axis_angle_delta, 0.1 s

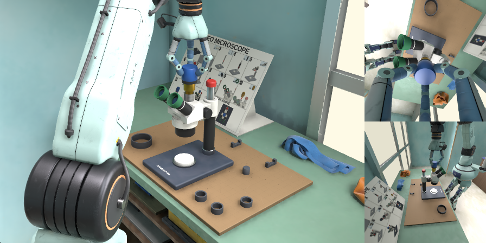R 549 172 318, 1 0 -100, 88 -48 1, 37, tips 0 -27 145, 23 14 145, -22 13 145. Base. Camera -373 -405 701, 75 49 -44, 55 -84 1

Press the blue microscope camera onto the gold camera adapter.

position: 0.0 0.0 -0.7; gripper: 2.2; thumb: 0.0 2.3 -1.1; index: -2.9 -1.7 -1.8; middle: 2.9 -1.7 -1.8
base: 0.0 0.0 0.0
